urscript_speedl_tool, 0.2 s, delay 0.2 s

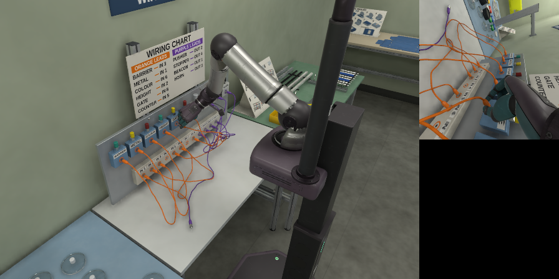R -134 815 1272, -48 82 33, -57 0 -82, 3, tips 12 33 125, 16 57 125, 7 45 63, -10 43 56, -22 42 51. Base. Camera 1055, 0 58 82, 100 0 0

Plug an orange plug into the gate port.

speedl(in_tool([-0.021, 0.000, 0.013, 0.00, 0.00, 0.00]), a=5)
rq_move(255)
set_thumb([0.000, 0.000, 0.000])
set_index([0.000, 0.000, 0.000])
set_middle([0.000, 0.000, 0.000])
set_ring([0.000, 0.000, 0.000])
set_little([0.000, 0.000, 0.000])
set_base([0.000, 0.000, 0.00])
